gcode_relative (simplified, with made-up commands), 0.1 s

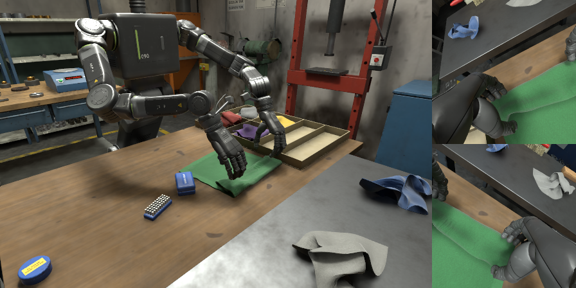R 593 -93 874, -16 17 -97, 99 1 -16, 56, tips 14 11 124, 21 82 125, 4 82 125, -13 82 122, -28 85 110. L 600 84 873, -16 -18 -97, -99 0 16, 55, tips 15 -12 125, 21 -82 125, 4 -82 125, -13 -83 122, -28 -85 109. Base. Camera 1051 -616 1272, -64 64 -42, 71 70 -2

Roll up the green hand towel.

T1 G91 G1 X1.5 Y0.0 Z-2.6 A0.0 B2.6 C0.0 S56.1
T2 G91 G1 X1.9 Y0.4 Z-2.7 A0.1 B2.6 C0.0 S55.2
